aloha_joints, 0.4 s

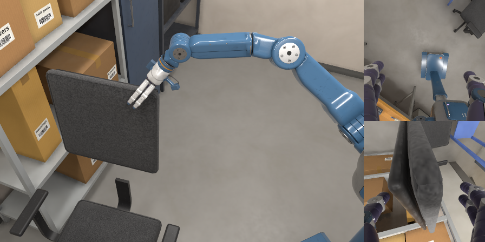R joints 144 45 51 -32 -49 -73, 656 -661 399, 52 -22 -83, 64 74 21, 116, tips 0 -67 146, 12 66 147, -12 66 147. L joints 155 0 44 0 -110 90, 551 225 623, 0 0 -100, 0 -100 0, 126, tips 0 75 145, 12 -74 147, -12 -74 147. Torso joints 844. Camera 894 182 1188, -29 -62 -73, -92 40 3
[2.710, 0.000, 0.774, -0.001, -1.919, 1.570, 1.00, 0.000, 0.075, 0.145, 0.012, -0.074, 0.147, -0.012, -0.074, 0.147, 2.508, 0.785, 0.894, -0.552, -0.852, -1.277, 0.92, 0.000, -0.067, 0.146, 0.012, 0.066, 0.147, -0.012, 0.066, 0.147, 0.844]

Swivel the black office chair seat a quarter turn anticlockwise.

[2.710, 0.000, 0.773, 0.000, -1.919, 1.570, 1.00, 0.000, 0.075, 0.145, 0.012, -0.074, 0.147, -0.012, -0.074, 0.147, 2.608, 0.784, 0.947, -0.628, -0.899, -1.226, 0.99, 0.000, -0.073, 0.146, 0.012, 0.071, 0.147, -0.012, 0.071, 0.147, 0.844]
